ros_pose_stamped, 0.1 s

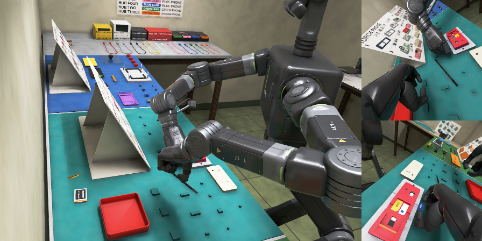R 335 103 -3, -18 -13 -97, -50 87 -2, 15, tips 17 26 107, 17 68 108, 6 43 74, -10 40 66, -21 39 59. L 344 308 84, 0 0 -100, -72 69 0, 6, tips 18 -32 107, 18 -63 107, 6 -43 74, -10 -40 66, -21 -39 60. Base. Camera 306 993 634, 6 -88 -47, -99 -13 12
right_pose: {position: {x: 0.3347, y: 0.1029, z: -0.0028}, orientation: {x: 0.257, y: -0.960, z: 0.037, w: 0.106}}
right_gripper: {position: 0.0154}
right_thumb: {thumb_x: 0.0173, thumb_y: 0.0255, thumb_z: 0.1068}
right_index: {index_x: 0.0170, index_y: 0.0684, index_z: 0.1080}
right_middle: {middle_x: 0.0063, middle_y: 0.0434, middle_z: 0.0740}
right_ring: {ring_x: -0.0096, ring_y: 0.0403, ring_z: 0.0657}
right_little: {little_x: -0.0208, little_y: 0.0393, little_z: 0.0592}
left_pose: {position: {x: 0.3436, y: 0.3078, z: 0.0844}, orientation: {x: 0.394, y: -0.919, z: 0.001, w: 0.000}}
left_gripper: {position: 0.0065}
left_thumb: {thumb_x: 0.0177, thumb_y: -0.0316, thumb_z: 0.1067}
left_index: {index_x: 0.0179, index_y: -0.0627, index_z: 0.1075}
left_middle: {middle_x: 0.0064, middle_y: -0.0434, middle_z: 0.0744}
left_ring: {ring_x: -0.0096, ring_y: -0.0402, ring_z: 0.0657}
left_little: {little_x: -0.0211, little_y: -0.0391, little_z: 0.0595}
base: {forward: 0.0000, left: 0.0000, turn_left: 0.000}

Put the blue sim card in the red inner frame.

right_pose: {position: {x: 0.3351, y: 0.1027, z: -0.0050}, orientation: {x: 0.256, y: -0.960, z: 0.037, w: 0.105}}
right_thumb: {thumb_x: 0.0174, thumb_y: 0.0254, thumb_z: 0.1068}
right_index: {index_x: 0.0169, index_y: 0.0684, index_z: 0.1080}
right_middle: {middle_x: 0.0063, middle_y: 0.0434, middle_z: 0.0741}
right_ring: {ring_x: -0.0097, ring_y: 0.0404, ring_z: 0.0658}
right_little: {little_x: -0.0205, little_y: 0.0393, little_z: 0.0588}
left_pose: {position: {x: 0.3437, y: 0.3077, z: 0.0844}, orientation: {x: 0.394, y: -0.919, z: 0.001, w: 0.000}}
left_gripper: {position: 0.0063}
left_thumb: {thumb_x: 0.0177, thumb_y: -0.0314, thumb_z: 0.1069}
left_index: {index_x: 0.0178, index_y: -0.0627, index_z: 0.1074}
left_ring: {ring_x: -0.0097, ring_y: -0.0402, ring_z: 0.0658}
left_little: {little_x: -0.0210, little_y: -0.0391, little_z: 0.0596}
base: {forward: 0.0001, left: -0.0002, turn_left: 0.001}
